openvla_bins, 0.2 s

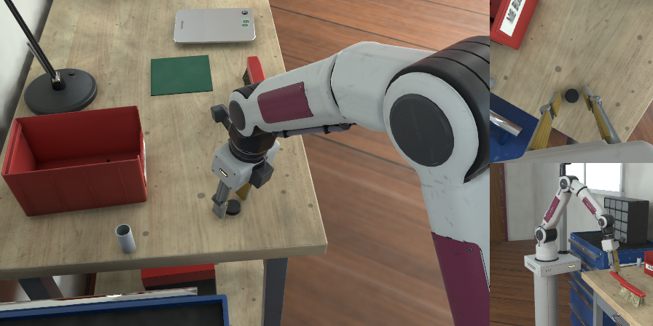R -25 70 937, -17 54 82, 70 -52 49, 50. Camera 758, 0 -68 -73

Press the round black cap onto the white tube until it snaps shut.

127 128 129 128 128 128 88
